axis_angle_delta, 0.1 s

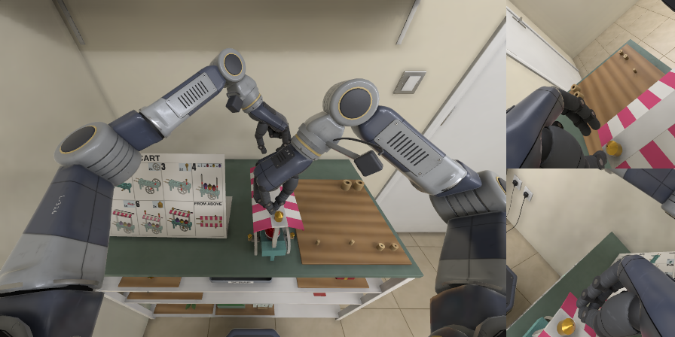R 352 -44 293, 0 0 -100, -26 97 0, 0, tips 17 42 124, 24 52 126, 6 49 125, -10 41 62, -21 40 56. L 542 -55 304, 0 0 -100, 5 100 0, 26, tips 15 -26 124, 23 -67 125, 6 -67 125, -10 -40 66, -21 -39 59. Base. Head 0 41. Camera 119 -1 607, 75 0 -66, 0 -100 0

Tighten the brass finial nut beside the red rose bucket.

right position: 0.0 -0.8 0.0; rotation: 0.01 -0.28 -0.96 1.6; gripper: 0.5; thumb: -0.2 -1.0 0.2; index: 0.1 1.0 0.2; middle: 0.1 1.2 0.3; ring: 0.0 0.0 0.0; little: 0.0 -0.1 0.1
left position: -0.4 0.7 0.2; rotation: 0.03 0.07 1.00 1.0; gripper: 4.6; thumb: 0.0 1.3 0.0; index: 0.0 -1.4 0.0; middle: 0.0 -1.4 0.0; ring: 0.0 0.0 0.0; little: 0.0 0.0 0.0
base: 0.0 0.0 0.0
